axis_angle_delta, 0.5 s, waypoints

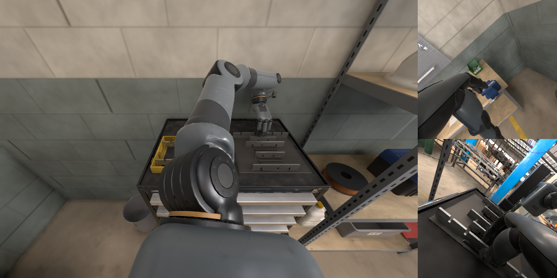R -152 -662 33, -2 10 -100, -15 98 10, 10, tips 16 33 124, 25 60 125, 6 60 125, -13 40 67. L 498 -41 338, 0 0 -100, -100 0 0, 96, tips 17 13 122, 29 -106 123, 6 -107 125, -18 -107 121. Head -85 39. Camera 58 -86 437, 7 -77 -63, -100 -9 0

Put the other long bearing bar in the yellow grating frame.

right position: 0.0 -0.1 -0.2; gripper: 0.0; thumb: 0.0 0.6 0.0; index: -0.1 -0.6 0.0; middle: 0.0 -0.6 0.0; ring: 0.0 0.0 0.0
left position: 0.0 0.0 0.0; rotation: -0.05 0.01 1.00 0.1
